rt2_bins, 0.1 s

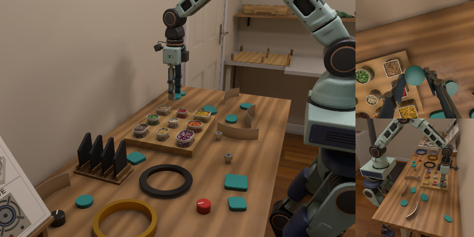R 579 -53 97, 0 0 -100, 1 -100 0, 50. Base. Camera 149 1008 496, 33 -85 -41, -93 -37 0

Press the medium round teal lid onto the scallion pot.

0 131 144 128 128 128 128 181 128 128 128
